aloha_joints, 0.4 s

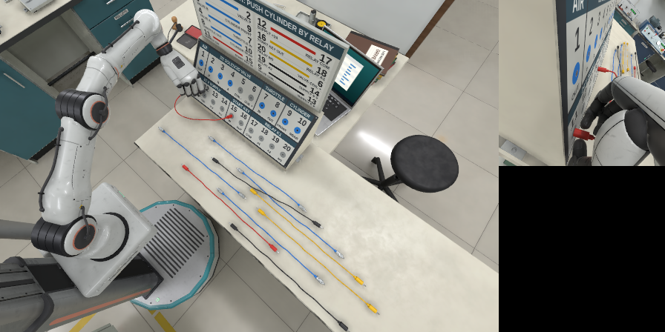R joints -27 60 43 -72 122 76, 712 202 64, -8 0 -100, -3 -100 0, 8, tips 24 45 155, 25 88 156, 9 62 102, -14 57 91, -31 57 80. Torso joints 474. Base. Camera 381 -460 892, 24 26 -93, 64 -76 -5
[-0.472, 1.051, 0.757, -1.260, 2.129, 1.332, 0.06, 0.024, 0.045, 0.155, 0.025, 0.088, 0.156, 0.009, 0.062, 0.102, -0.014, 0.057, 0.091, -0.031, 0.057, 0.080, 0.474, 0.000, 0.000, 0.000]

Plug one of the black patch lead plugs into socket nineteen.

[-0.471, 1.056, 0.741, -1.269, 2.144, 1.317, 0.06, 0.024, 0.045, 0.155, 0.025, 0.088, 0.156, 0.009, 0.062, 0.105, -0.014, 0.057, 0.094, -0.030, 0.056, 0.083, 0.474, 0.000, 0.000, 0.000]
